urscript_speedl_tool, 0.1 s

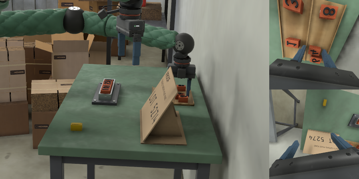R -7 347 1367, 0 100 0, -39 0 92, 110. L 209 593 1754, 0 100 0, 100 0 -7, 55. Camera 625, 1 32 95, 100 -4 0

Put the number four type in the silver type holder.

speedl(in_tool([0.000, 0.000, 0.000, 0.00, 0.00, 0.00]), a=5) # right
rq_move(0) # right
speedl(in_tool([-0.006, 0.007, -0.002, 0.03, 0.00, 0.01]), a=5) # left
rq_move(195) # left
